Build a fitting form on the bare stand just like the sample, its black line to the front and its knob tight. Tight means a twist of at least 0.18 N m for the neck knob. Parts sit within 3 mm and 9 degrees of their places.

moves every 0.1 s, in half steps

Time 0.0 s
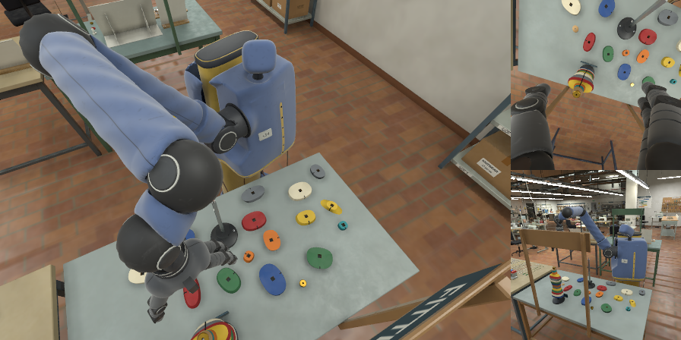C556 R469646278500600500574500568152t500408677i515590678m485590678e407567371

R501496504
hold
R500490503e498496494
R500482503e498488494
R501476504e498482494
R501472504e498478494
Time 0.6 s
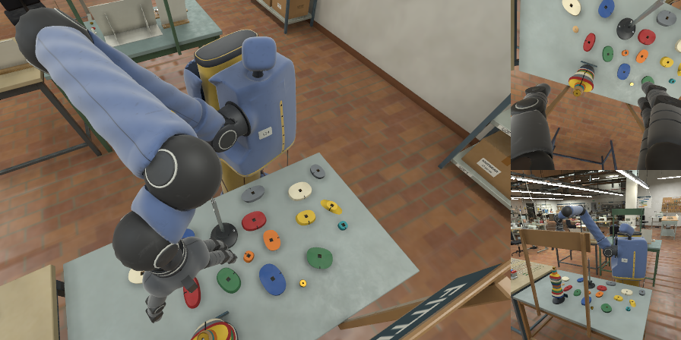C556 R469643278500600500574500567152t500408677i515590678m485590678e407564371

R500464503e498470494
R500456503e499464493
R500452506e500462494
R501448504e506458498
R500446503e506458498
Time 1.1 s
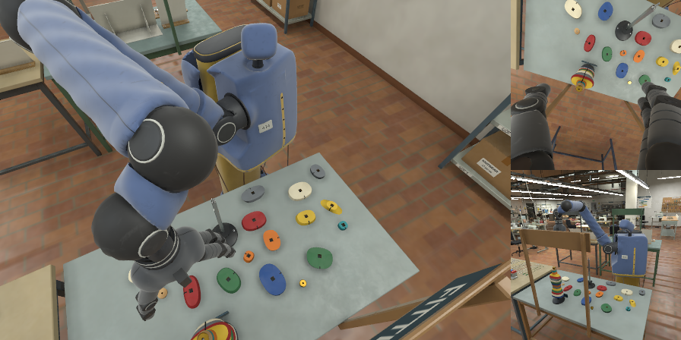C556 R469631278500600500574500567152t500408677i515590678m485590678e408553372

R500454503e500462494
R500456503e499462493
R501458504e499462493
R501456504e498462494
R501456504e498462494
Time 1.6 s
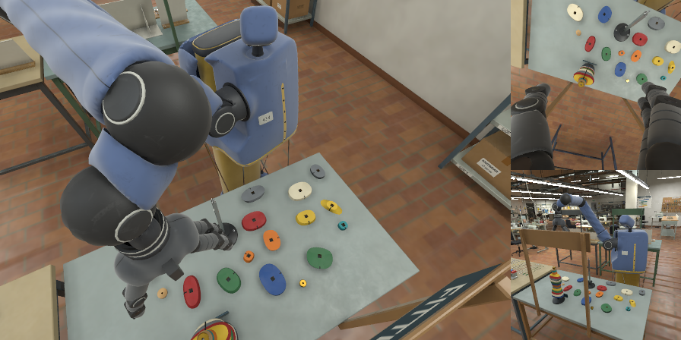C556 R469619278500600500574500567152t500408677i515590678m485590678e408542372

R501454504e499462493
R501458504e499464493
R500456503e500464494
R498456504e500464494
R500458506e498464494
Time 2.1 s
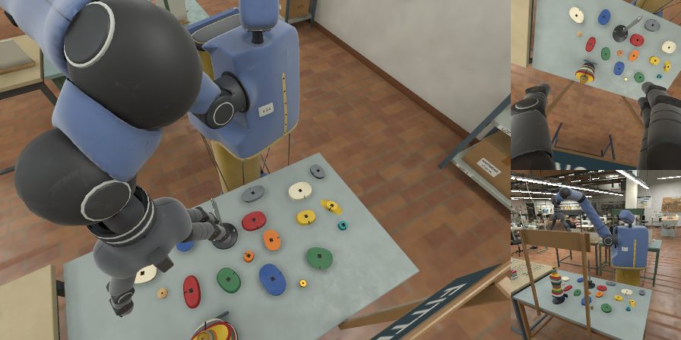C556 R469608278500600500574500567152t500408677i515590678m485590678e408530372

R501460504e496464493
R501456504e499462493
R501456504e499462493
R501454504e500462494
R500456503e500464494
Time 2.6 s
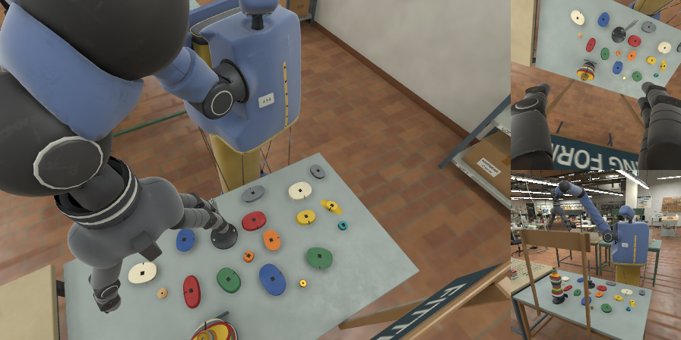C556 R469596278500600500574500567152t500408677i515590678m485590678e408519372

R500458503e499464493
R501460504e496464493
R500456506e498462494
R500454506e500462494
R501456504e499464493
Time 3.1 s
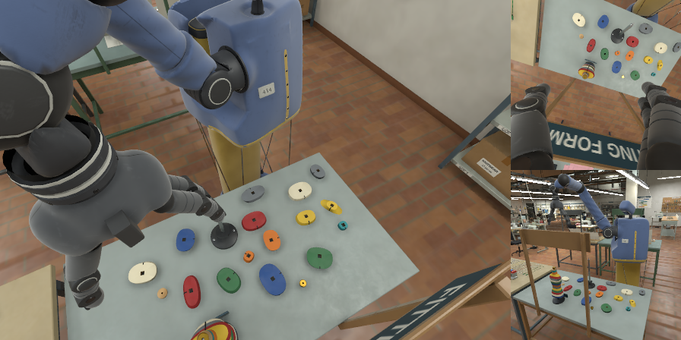C556 R469585278500600500574500567152t500408677i515590678m485590678e408507372

R501458504e499464493
R501456504e500462494
R501456504e499462493
R501458504e498464491
R500456506e499464493
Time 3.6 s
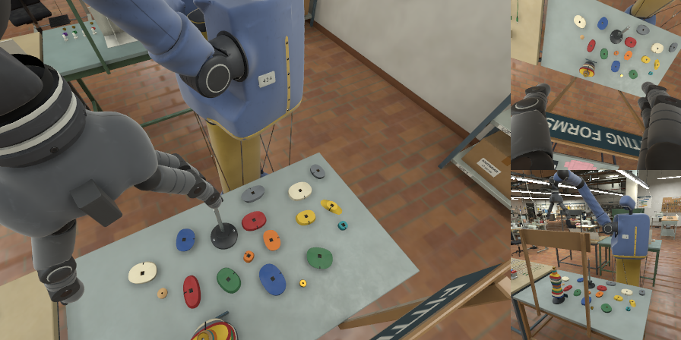C556 R469574278500600500574500567152t500408677i515590678m485590678e408496372

R500458506e499464493
R501458504e499462493
R501458504e499462493
R500454503e499462493
R501454504e499462493
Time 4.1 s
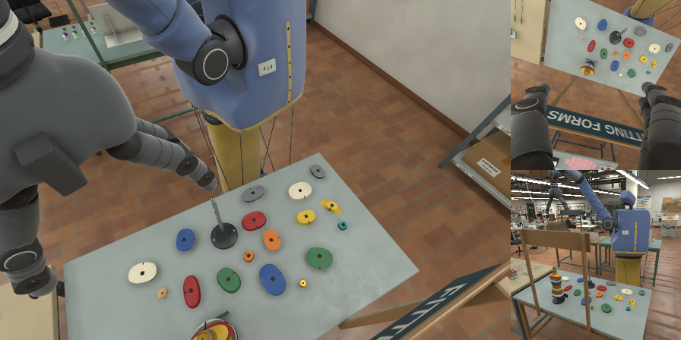C556 R469562278500600500574500567152t500408677i515590678m485590678e408485372

R500458506e499464493
R500462506e496466493
R501468504e492470488
R501476504e494478490
R501484504e498488491
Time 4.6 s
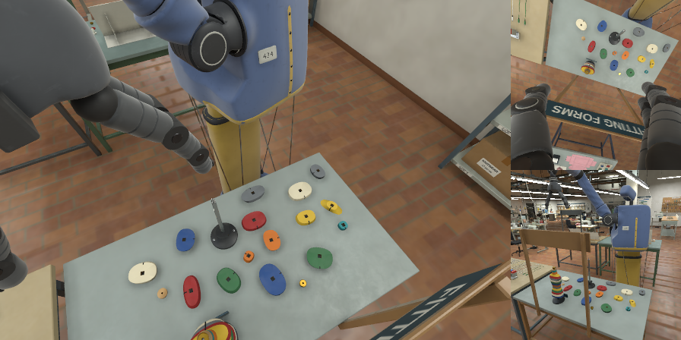C556 R469554278500600500574500567152t500408677i515590678m485590678e407475371

R500490506
hold
hold
hold
B500501500
R501496504 B498507500
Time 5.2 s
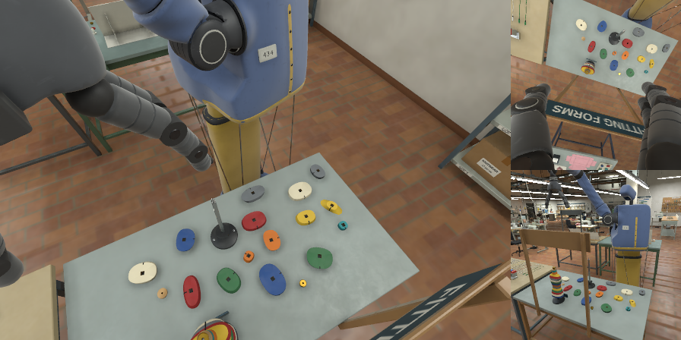C556 R469553278500600500574500567152t500408677i515590678m485590678e407474372

B495517500
B493528500
B490539499
B487548499
B486553500
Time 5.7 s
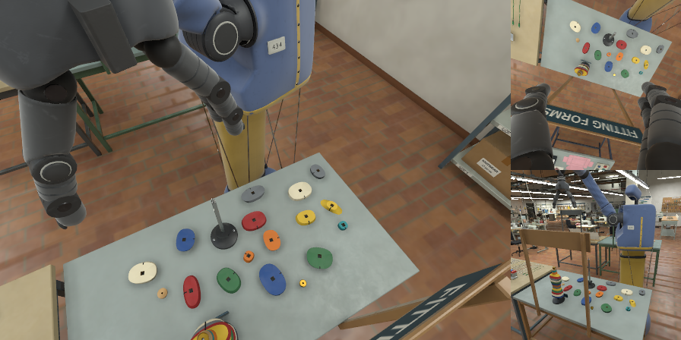C556 R479553294500600500574500567152t500408677i515590678m485590678e417474388

B484559499
B484561499
B484561500
B484559499
B486554499
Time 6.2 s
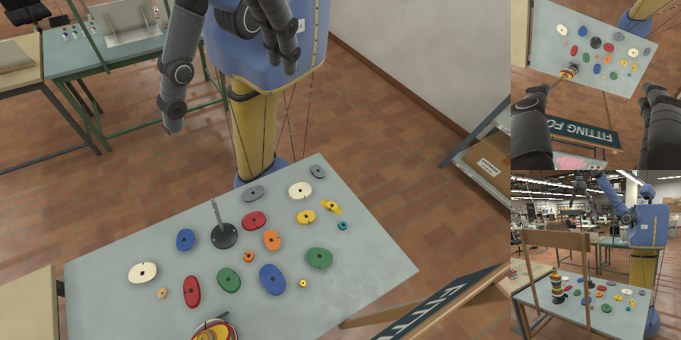C556 R497553322500600500574500567152t500408677i515590678m485590678e435474416

B488548500
B490539500
B492529499
B495518500
hold
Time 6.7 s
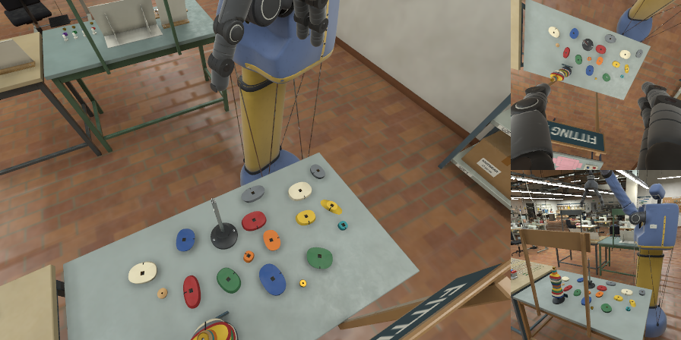C556 R508553339500600500574500567152t500408677i515590678m485590678e446475432

hold
hold
hold
hold
hold
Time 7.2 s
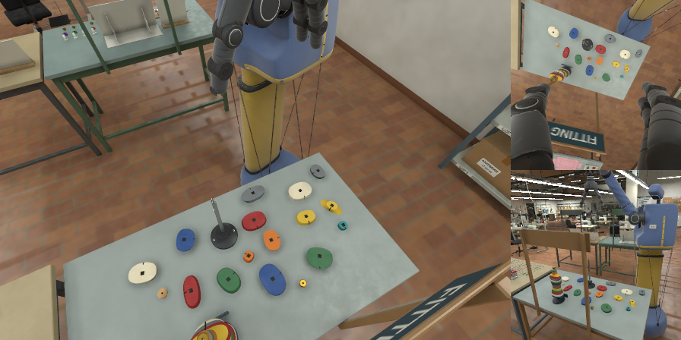C556 R507553339500600500574500567152t500408677i515590678m485590678e446474433

hold
hold
hold
hold
B499500501
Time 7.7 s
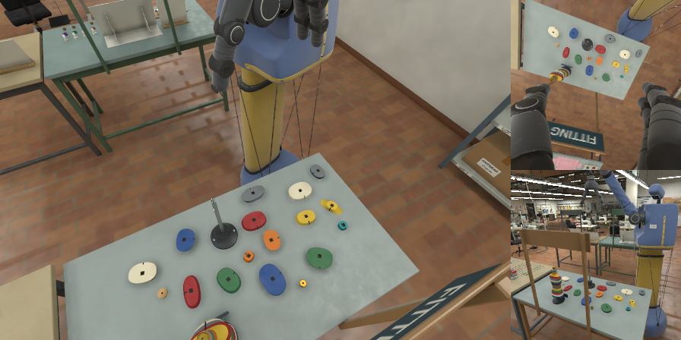C556 R507553339500600500574500567152t500408677i515590678m485590678e446474433

B495498509
B489494524
B482491538
B475488550
B470484561
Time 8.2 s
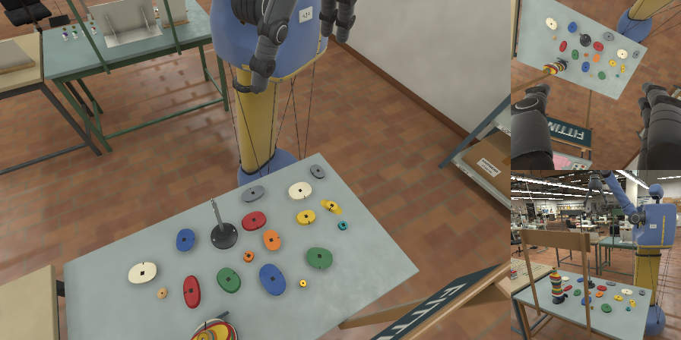C556 R522553340500600500566500575152t500408677i515590678m485590678e450474427

B468482566
B467482569
R503498503 B468482568
B470484562
B474486554
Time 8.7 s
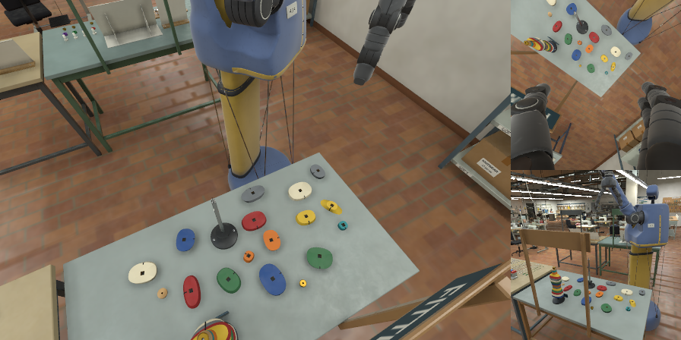C556 R553553349500600500545500589152t500408677i515590678m485590678e462474414

B480489542
B487493527
B494497512
hold
hold
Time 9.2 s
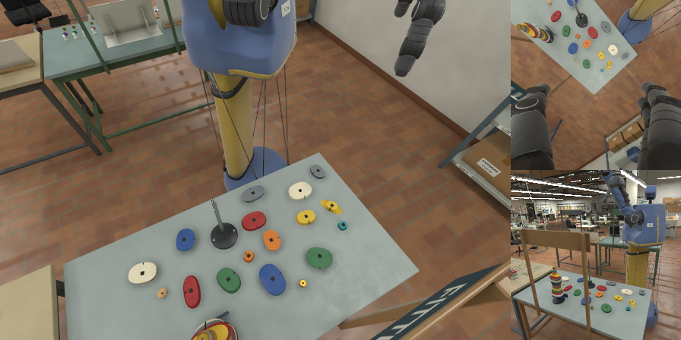C556 R563553354500600500537500593152t500408677i515590678m485590678e467474411

hold
hold
hold
hold
hold
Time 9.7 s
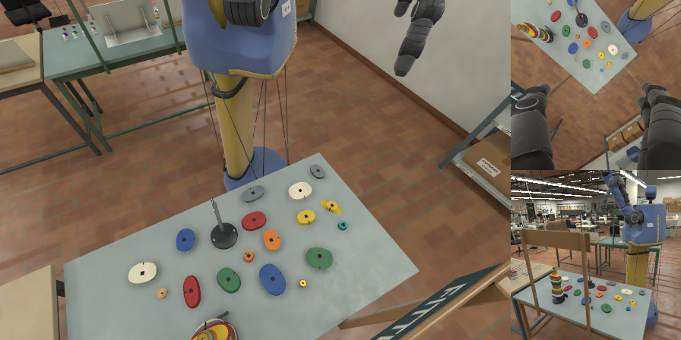C556 R563553354500600500537500593152t500408677i515590678m485590678e466474411

hold
hold
B493498503
B479495509
B466492515
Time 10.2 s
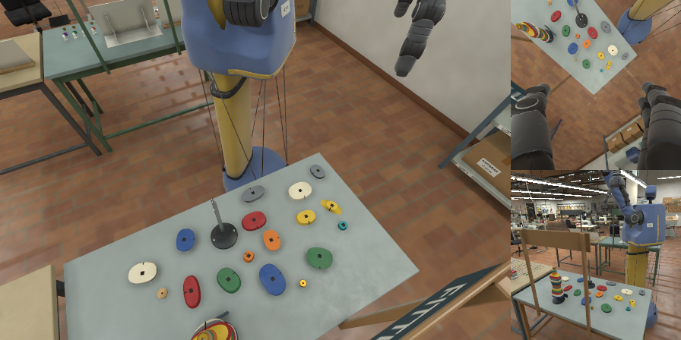C556 R563553355499600500536500593152t500408677i515590678m485590678e463474411

B456489519
B450487521
B448486522
B452487520
B462490516
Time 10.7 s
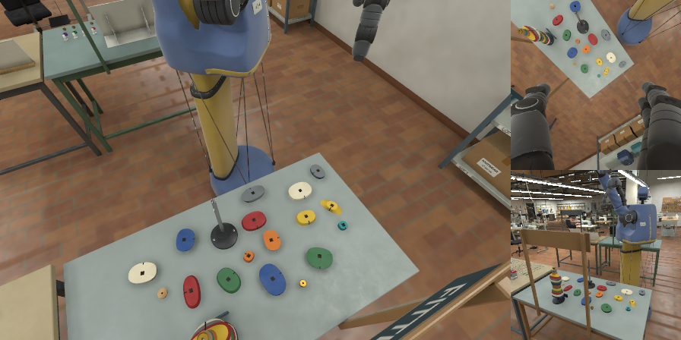C556 R547552363500600500528500596152t500408677i515590678m485590678e447474411

B475494511
B488497505
hold
hold
hold
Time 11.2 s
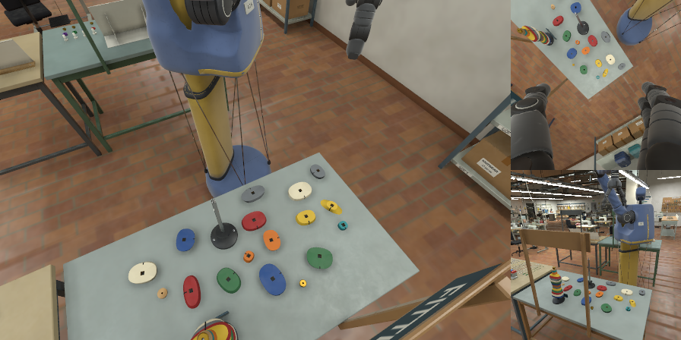C556 R546553365500600500526500596152t500408677i515590678m485590678e443474411

hold
hold
hold
hold
hold
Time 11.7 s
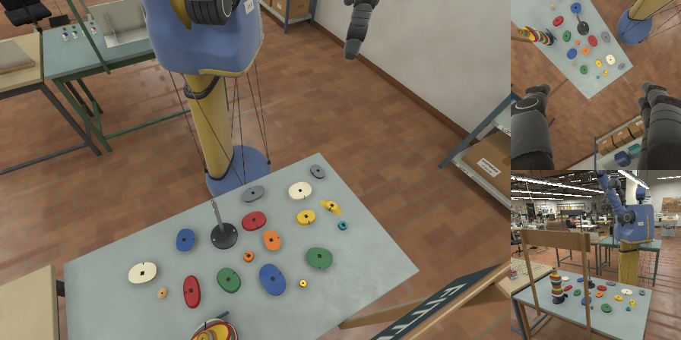C556 R545553365500600500526500596152t500408677i515590678m485590678e443474411

R498518501t500504500i500496500m500496500e498504494
R493542498t500512500i500488500m500488500e489508491
R486572493500504500500t500512500i500489500m500489500e483528465
R483596489501508502500t500505501i500500499m500500499e478548437
R479612481503516503500t500508502i500494501m500494501e484558425
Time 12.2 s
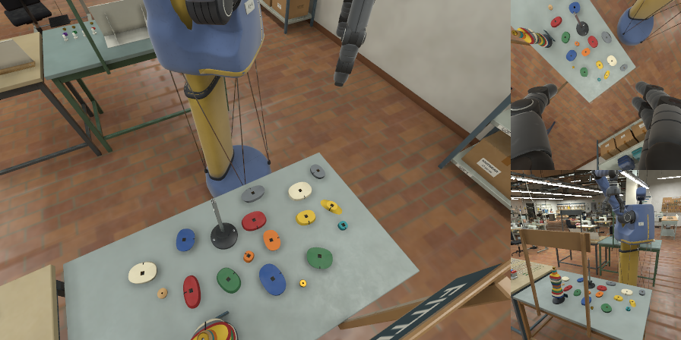C556 R543568363498600501529500596137t500420677i515580678m485580678e440479405

R478618477504526505500t500500499i500497500m500497500
R478620480505534509500t500500499e506544445
R474620485506542510500t500499499i500499500m500499500e517538455
R473618489509548511500t500511502i500491501m500491501e508558438
R470616486511552509500t500501500i500499500m500499500e503570429
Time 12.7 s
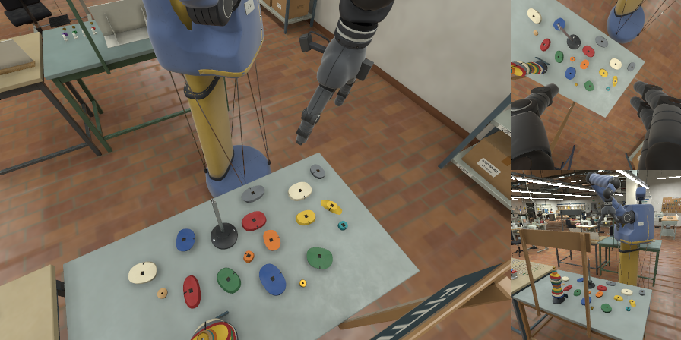C556 R537603357491599509561498579127t500424678i515574679m485574679e441493388

R468618480511554509500t500507501i500495501m500495501e506558442
R468618477512554508500t500495498i500505499m500505499e501568442
R469616482514554507500e480594430
R466616484514554504500e461610429
R460618487515554503500e446618436
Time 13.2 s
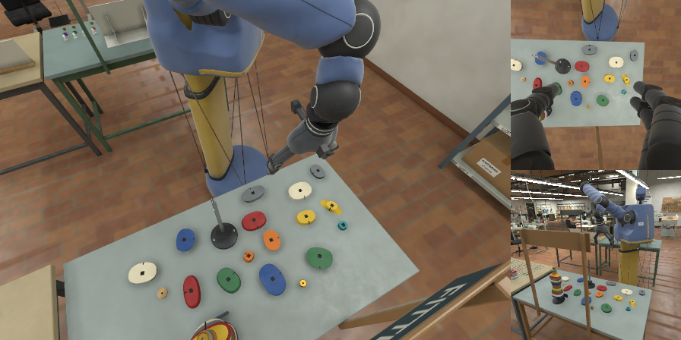C556 R528637351493596527593497536130t500423677i515576678m485576678e436515371

R456620488514554501500
R460616481513552500500
R465614474514550498500
R471612469513552497500e456586479
R476614465515554496500e460574487
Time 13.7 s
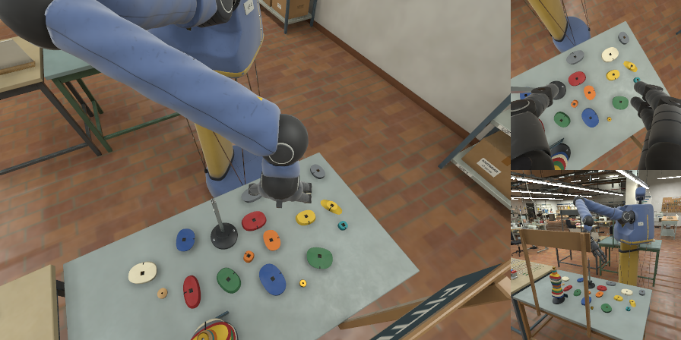C556 R519671344511590541599495485131t500422676i515576678m485576678e420545360

R478614458513554494500e464570488
R480612451512554492500
R486612446509556489500
R492612444508556488500
R495610441508556485500
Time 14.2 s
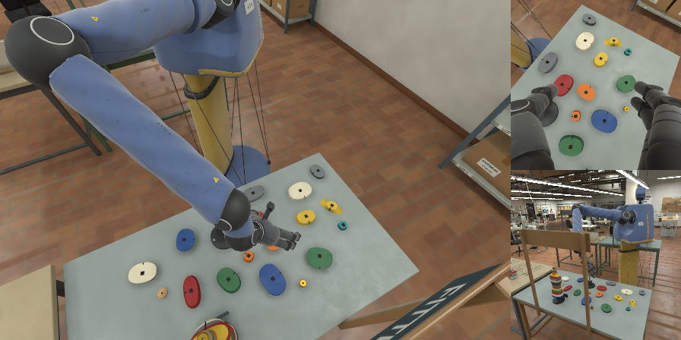C556 R516704330539583541577495437132t500422676i515576678m485576678e412563358

R495610439507556486500
R496606443504552486500
R499604446501546486500
R502602446501536489500
R503608448498528491500
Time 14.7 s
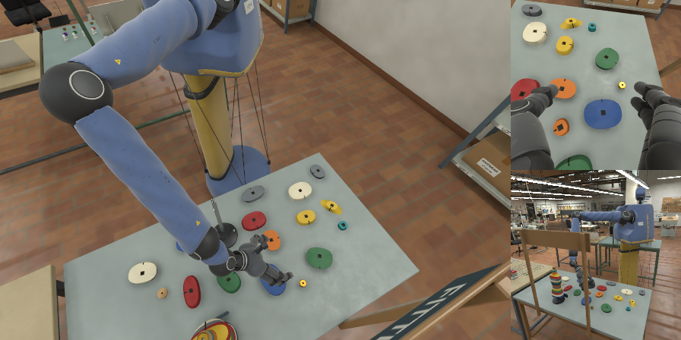C556 R518735314562575525542495409132t500422676i515576678m485576678e417583353

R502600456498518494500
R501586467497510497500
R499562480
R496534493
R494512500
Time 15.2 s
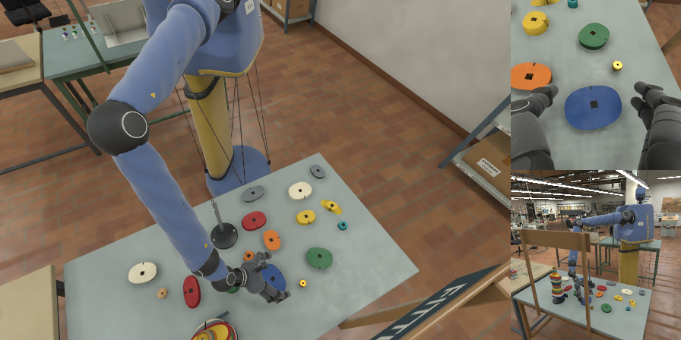C556 R519757306565573519534494406132t500422676i515576678m485576678e428599350

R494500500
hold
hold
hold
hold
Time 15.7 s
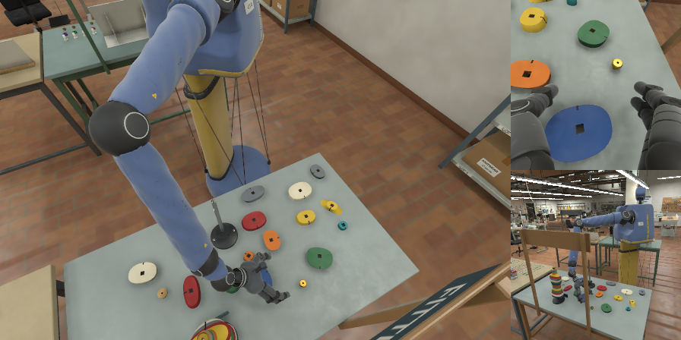C556 R518757305565573518534493406132t500422676i515576678m485576678e429599350

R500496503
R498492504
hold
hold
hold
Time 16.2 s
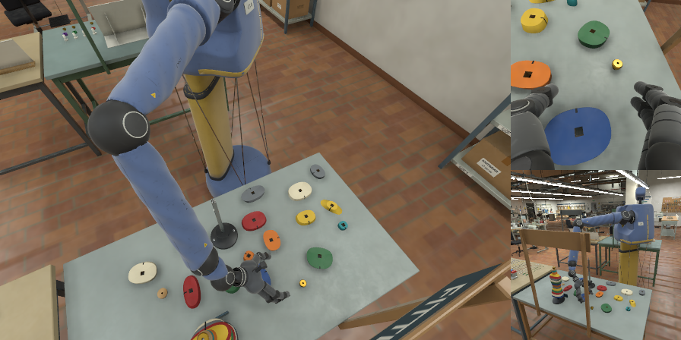C556 R518757305565573518534493406132t500422676i515576678m485576678e428599350

hold
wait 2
R497478503497500503500
R497462503495498510500
R494460502490494522500
R494468505485490531500
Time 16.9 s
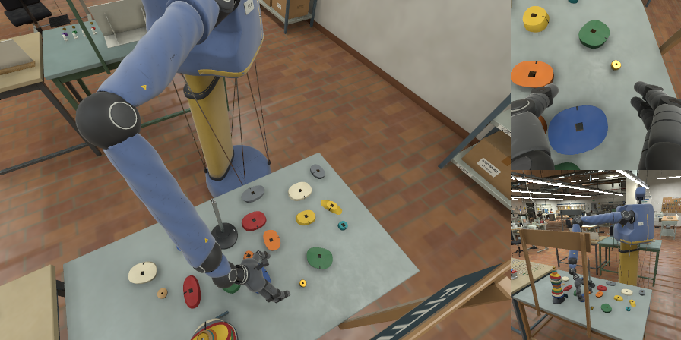C556 R517752305559579516536492407132t500422676i515576678m485576678e424593351

R493468504484490537500
R488470502479488544500
R483472501476486549500
R477478504473484554500
R471484503467482557500
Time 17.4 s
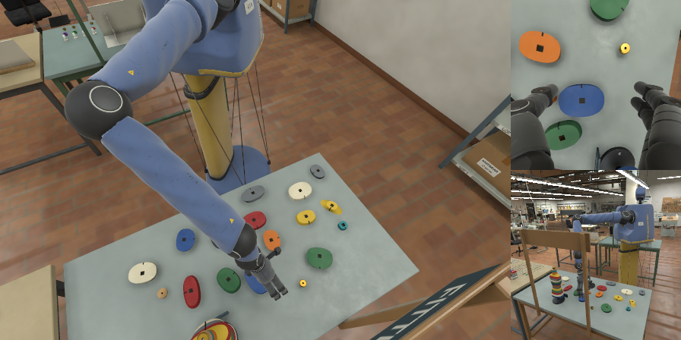C556 R512746305521598501551490414132t500422676i515576678m485576678e423589351

R469496503463482558500
R466506503460482558500
R471516506458482556500
R478524511457484555500
R486532512458484549500
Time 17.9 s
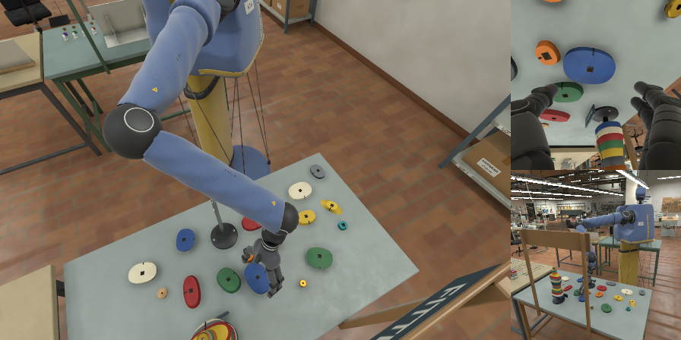C556 R502748304476590465569491428132t500422676i515576678m485576678e438603348

R491538511461486544500
R495538510472490532500
R498532507484496516500
R498520504492500506500
hold
